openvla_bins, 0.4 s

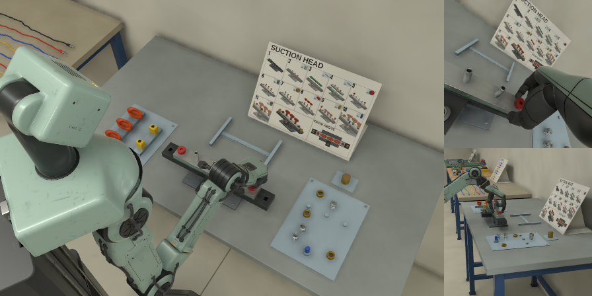R 82 119 1409, 3 58 81, 66 -62 42, 21, tips 20 29 148, 22 84 150, 7 53 90, -13 48 80. Base. Camera 1326, -4 -59 -81

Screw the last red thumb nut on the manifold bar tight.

137 143 117 128 128 128 45 128 128 128 127 126 128 128 128 128 128 128 128 128 128 128
